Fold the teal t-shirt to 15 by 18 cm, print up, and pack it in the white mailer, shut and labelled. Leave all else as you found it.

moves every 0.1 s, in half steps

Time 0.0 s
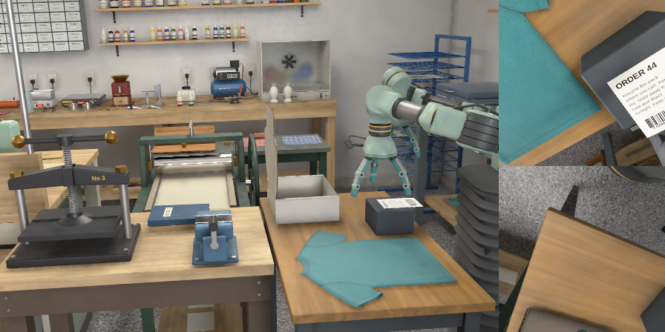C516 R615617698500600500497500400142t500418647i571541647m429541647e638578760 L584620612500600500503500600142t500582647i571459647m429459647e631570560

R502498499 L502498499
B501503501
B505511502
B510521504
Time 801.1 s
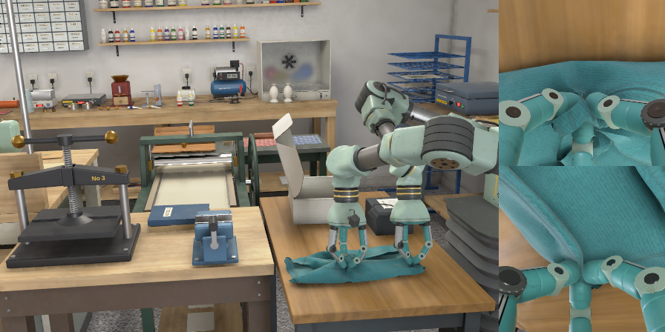C516 R594651560500595469580519557001t500491643i508504642m493503642e587563640 L552647551499597477416487448004t500512644i508497643m493496642e596565514

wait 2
L502498499
R502496501 L502496501
R501494504498500501500 L501494504
R502492508 L502492506
R501490510496500501500 L501488510
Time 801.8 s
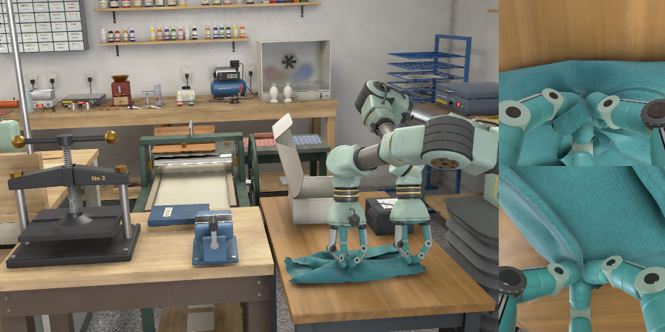C516 R593650560500595468580519557001t500491643i508504642m493503642e587563641 L552647552499597477416487448004t500512644i508497643m493496642e596565515

R502488512496500499500 L500488513498498501500
R500488515496500499500 L498488515
R500492515496500499500 L498492515
R500498515 L500496513498500501500
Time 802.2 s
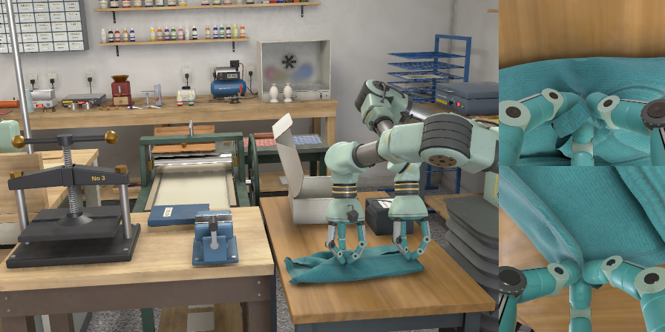C516 R593648563500594466580521556001t500491643i508504642m493503642e588563646 L552646554499597476416487448003t500512644i508497643m493496642e596564517

R500504513496500499500 L500502513496500501500
R500506515496500499500 L500506513
R502508512 L502506512496500501500
R501506510496500501500 L501504510
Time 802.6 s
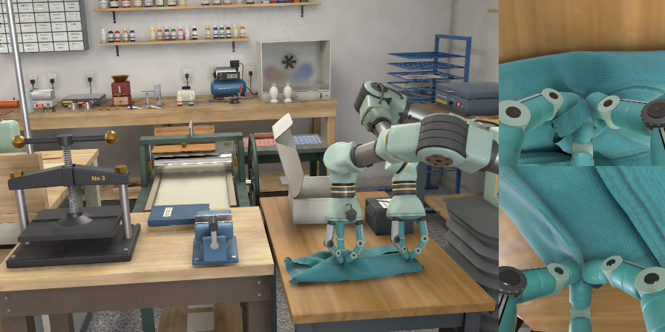C516 R593650565500593463580522556001t500491643i508504642m493503642e588564649 L551647556499597474416485448003t500512644i508497643m493496642e595565521

R502504506 L502502506
hold
L502500499
hold
R502498499
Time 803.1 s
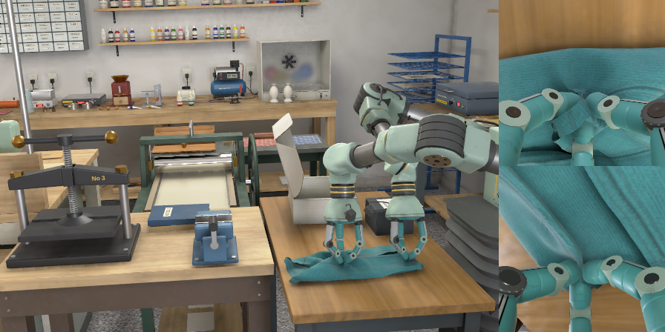C516 R593650566500593462580522555001t500491643i508504642m493503642e587565651 L551647557499597474416485448003t500512644i508497643m493496642e595566522

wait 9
Rt500516490i479488485m520490485 Lt500483490i478511484m520511485
Rt500507496i489494494m510496494 L502496501t500492496i488505493m510505494
R502498501502500499500t500495501i503502502m497503502 L502496501498500499500t500503501i503497501m496497502
R501496502t500489503i510506504m490507504 L503496503t500509502i510493503m489493504
R501496504t500482503i517510504m484512504 L504496505t500516503i516489503m482489504
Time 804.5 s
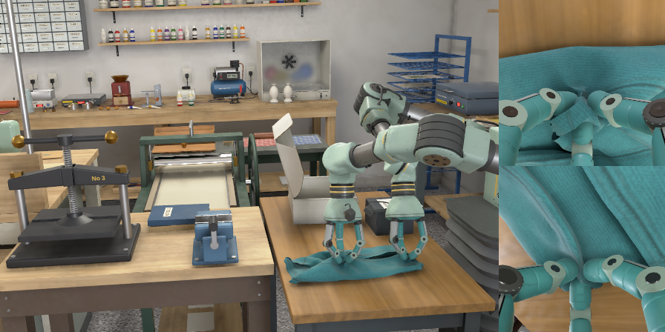C516 R592650566500593463580522556009t500486645i511506644m489505644e587565651 L551647557499596473416485448012t500516645i512494644m489494644e595566523

R502494506t500487502i514508503m486509503 L502496508502500499500m486491503
R503494510502500501500t500494500i507504501m493504501 L503494510t500506501i507496501m493496501
R502492512i501501500 L501492510
R502490512 L503490511i500501500m501501500
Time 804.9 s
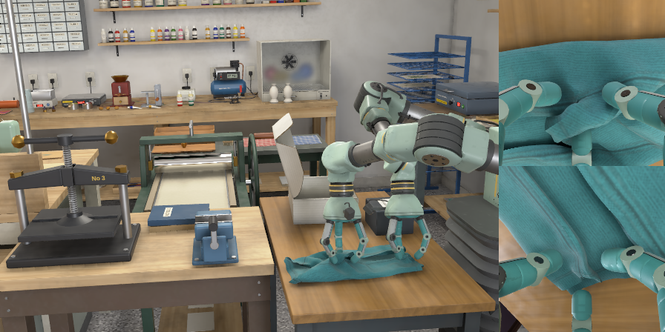C516 R592650567500593464580522556037t500474646i523513647m477513647e588564652 L551647559500596474416486448039t500528647i524486647m476486647e595566524

R502488512504500499500t500499500i500501500 L502486512502500501500t500501500i501500500m499500500
R502482512504500501500e509482502 L502480512504500501500m499500500
R501474510506500500500 L502472512
R503462510509500502500 L503462510506500500500
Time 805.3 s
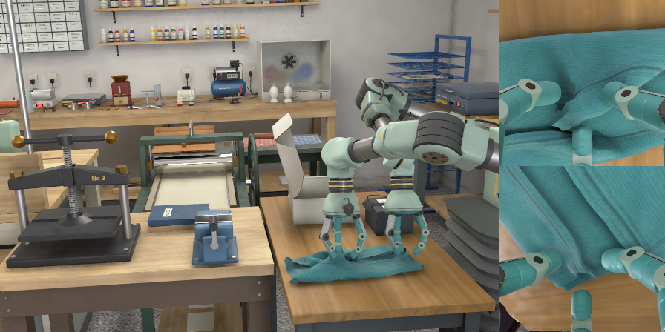C516 R592647570500594466580521556038t500473646i523514647m477513647e590561653 L551644561499597475416486448041t500528647i525486647m475486647e595565525

R504452507511500501500 L503454510507500502500
R502446508513500500500 L500450508509500502500
R500446508513500500500i499499500m501500500 L502450506511502501500t500499500i499500500m501500500
R495448510510504499500t500503499i495496498m505497498 L498454499510506499500t500494498i494503498m506503498
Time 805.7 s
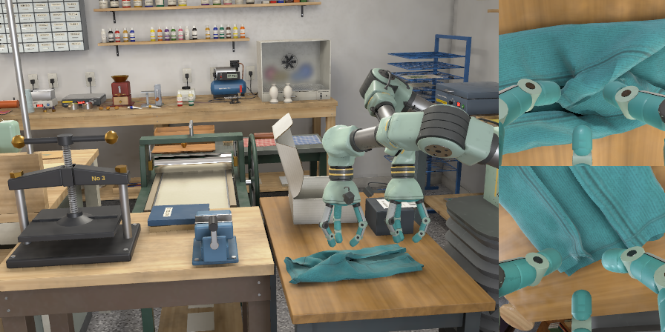C516 R592639572499596472580517557038t500473646i523514647m477513647e593555652 L551636563499598480416488447041t500528647i525486647m475486647e597561523

R485450511506506500500t500501500i499499500m501500500 L490456488510512499500t500498500i498501500m502501500
R468450512506510498500i501500500 L482460476510520499500t500494498i493504498m507504498
R454450514504510499500m498501501 L473460466510524499500t500501501i501499501m499499501
R441450514503510497500 L466460458510528499500
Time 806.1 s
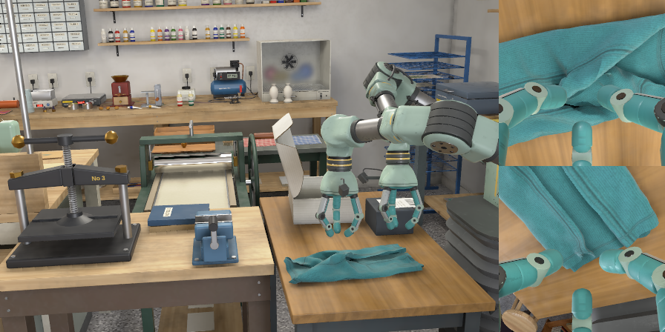C516 R587631574499597476583514554035t500474646i522513646m478513647e596551654 L548629560498599486411492455030t500523646i520489646m480489646e598558519

R433452514503510497500 L463462453512530498500t500503501
R424456512505510496500 L460466451512532498500
R420462512506510498500 L461470453514532498500
R419470510504510499500 L464478459512530498500
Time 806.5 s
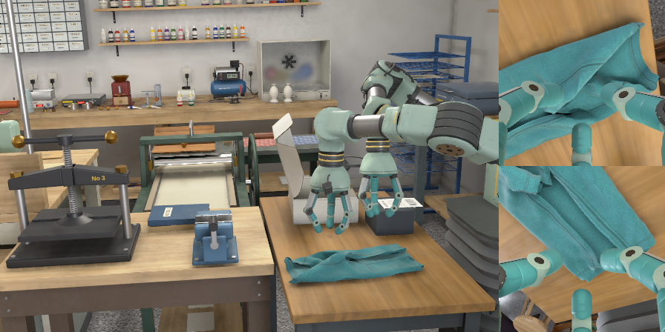C516 R574623576499598478586511549036t500474646i523513646m478513647e596550654 L541624553497600494404495472036t500526647i522487647m478487647e599558513

R421480509504510499500 L468484464512526498500
R422492505504510499500 L471494473508524500500
R421502501506510498500 L473504479508522500500
R415514494506512498500 L476514482508522500500
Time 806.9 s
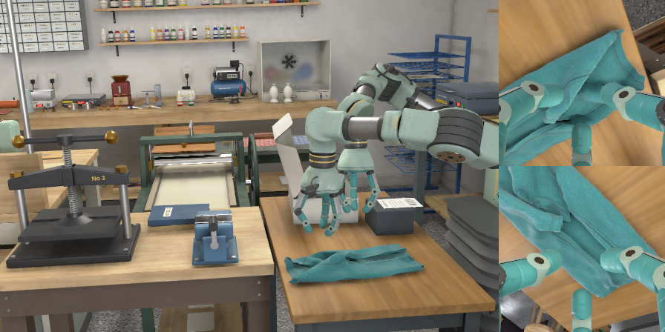C516 R560621577500598481589509544036t500474646i523513646m478513647e594552650 L535622547497600501401497487036t500526647i522487647m478487647e598561511

R409524490506512498500 L476522484508522500500
R404532485506512498500 L478528484509522502500
R401536484506510498500 L479534485509522502500
R406538485506510498500 L479536487509520502500
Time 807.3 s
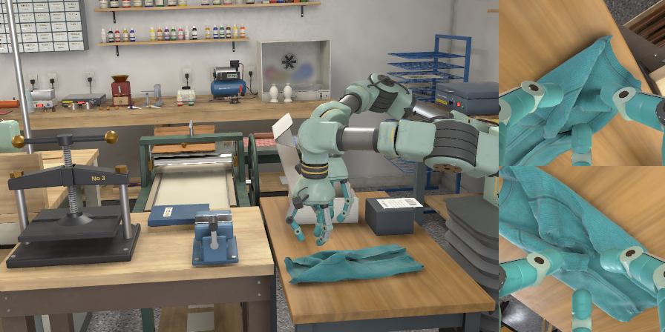C516 R543626575501599484592506538036t500474646i523513646m478513647e588559638 L531627545498600506400498500036t500526647i522487647m478487647e596566510

R409538484504510499500 L483536491506518500500
R420536484504510499500 L485532492506516500500
R431532487504508499500 L490528495504514501500
R451524490 L492522494504510501500
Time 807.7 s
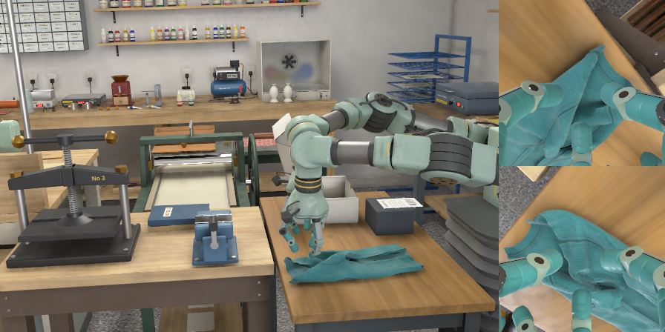C516 R528633572502599487594503533036t500474646i523513646m478513647e584570622 L527633543499599511401498510036t500526647i522487647m478487647e594572510

R469516493502504501500 L497514497
R484508496 L499506498
L502502501500502500500
L504498501
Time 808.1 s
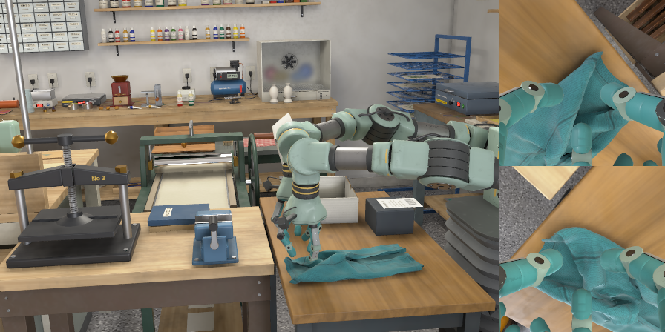C516 R523636570501599488595503532036t500474646i523513646m478513647e584576614 L526636543499599512401497513036t500526647i522487647m478487647e593574510

hold
hold
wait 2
R509496503
R510496505
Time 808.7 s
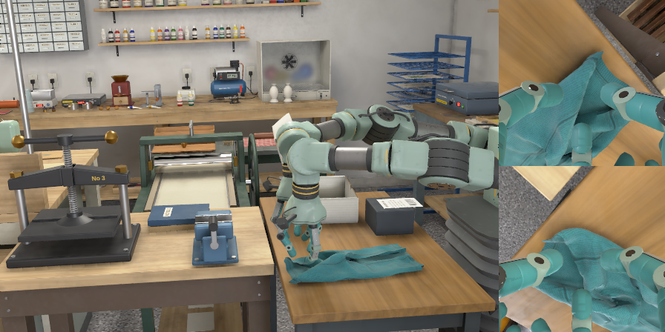C516 R523636570501599488595503532036t500474646i523513646m478513647e584576614 L526636543499599512401498513036t500526647i522487647m478487647e593574510

hold
R507498504
L506498500
hold
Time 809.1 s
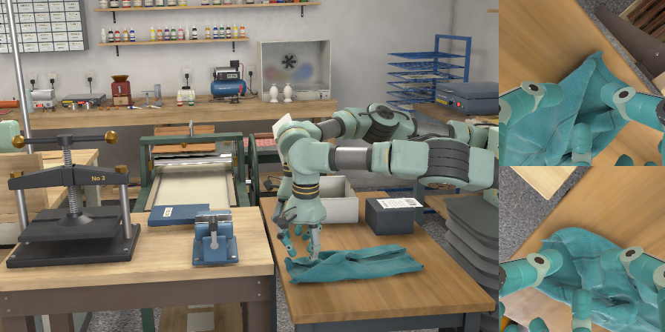C516 R524635571501599488595503532036t500474646i523513646m478513647e584575616 L526636543499599512401498513036t500526647i522487647m478487647e593574510

hold
R507502502t500498500i502501500m498501500 L504500501500498500500t500503500i503499500m497498500
R505508503 L504506501500496500500
R504516501 L504516499500492500500m498499500
